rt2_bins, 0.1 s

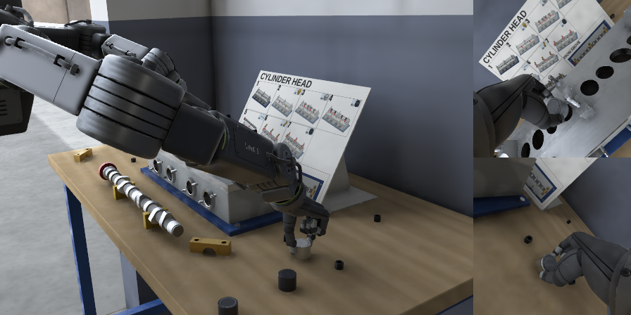R 505 -379 23, 0 0 -100, 98 18 0, 17, tips 13 18 104, 12 59 105, 6 38 53, -9 36 47, -18 35 43. L 519 45 136, 0 0 -100, -99 13 0, 18, tips 12 -18 105, 13 -58 105, 5 -38 53, -8 -35 47, -18 -35 43. Base. Camera 4 -1003 442, 49 82 -30, 85 -52 -3

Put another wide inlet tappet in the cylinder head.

0 128 128 128 128 128 128 248 128 128 128 128 128 128 128 128 128 128 128 128 128 128 128 128 128 125 128 128 128 247 128 128 128 128 128 128 128 128 128 128 128 128 128 128 128 128 128 128
